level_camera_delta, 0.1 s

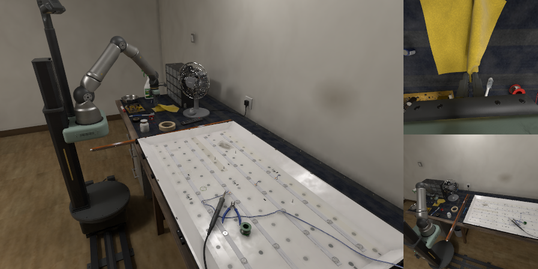R -362 612 1804, 0 100 0, 48 0 -87, 7. Base. Camera 677, 0 44 90, 100 0 0

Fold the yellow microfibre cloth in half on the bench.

R484510530500500500501
